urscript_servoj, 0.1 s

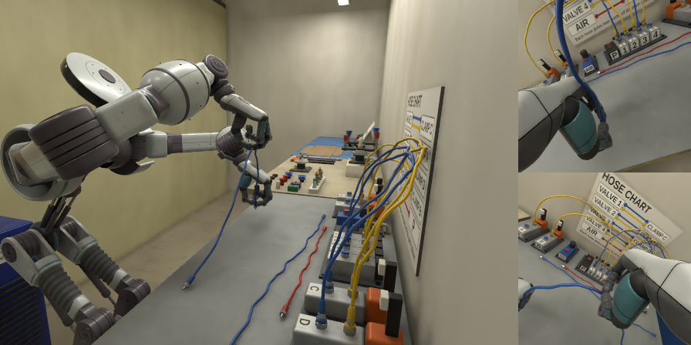R joints 140 31 -72 110 70 -101 74, 712 -1 286, 4 0 -100, 100 -1 4, 0, tips 24 47 134, 28 66 136, 9 56 79. L joints 123 59 -81 130 59 -82 79, 668 170 53, -1 -10 -99, -100 -10 2, 0, tips 24 -42 132, 27 -70 135, 9 -56 79. Torso joints 282. Base. Camera 1027 -892 433, -30 93 -22, 95 32 1
servoj([2.4393, 0.5430, -1.2611, 1.9213, 1.2265, -1.7651, 1.2900]) # right
rq_move(255) # right
set_thumb([0.024, 0.047, 0.134]) # right
set_index([0.028, 0.066, 0.136]) # right
set_middle([0.009, 0.056, 0.079]) # right
servoj([2.1421, 1.0351, -1.4166, 2.2684, 1.0236, -1.4319, 1.3774]) # left
rq_move(255) # left
set_thumb([0.024, -0.042, 0.132]) # left
set_index([0.027, -0.070, 0.135]) # left
set_middle([0.009, -0.056, 0.079]) # left
set_torso([0.282])
set_base([0.000, 0.000, 0.0000])

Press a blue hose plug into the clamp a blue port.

servoj([2.4516, 0.4788, -1.2726, 1.8531, 1.1998, -1.7641, 1.2904]) # right
set_thumb([0.025, 0.056, 0.129]) # right
set_index([0.029, 0.058, 0.131]) # right
servoj([2.1973, 1.0624, -1.3984, 2.2208, 1.0858, -1.4186, 1.3568]) # left
set_thumb([0.025, -0.052, 0.128]) # left
set_index([0.029, -0.060, 0.130]) # left
set_torso([0.280])
